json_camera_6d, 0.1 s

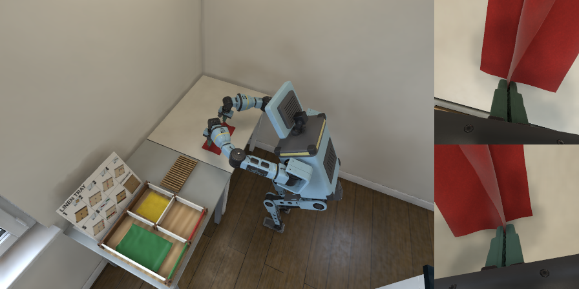R 58 -199 1899, -10 52 85, -90 -41 15, 2. L -57 -5 1732, -18 66 73, 90 41 -15, 2. Base. Camera 2191, 4 -64 -77
{"right": {"position": [0.058, -0.199, 1.899], "rotation": [-0.426, 0.748, -0.509, -0.900, -0.409, 0.151], "gripper": 0.002}, "left": {"position": [-0.057, -0.005, 1.732], "rotation": [0.401, -0.624, 0.671, 0.899, 0.410, -0.155], "gripper": 0.002}, "base": [0.000, 0.000, 0.000]}

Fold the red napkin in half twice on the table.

{"right": {"position": [0.056, -0.199, 1.901], "rotation": [-0.425, 0.743, -0.518, -0.901, -0.400, 0.165], "gripper": 0.000}, "left": {"position": [-0.059, -0.004, 1.733], "rotation": [0.403, -0.627, 0.666, 0.902, 0.393, -0.176], "gripper": 0.000}, "base": [0.000, 0.000, 0.000]}
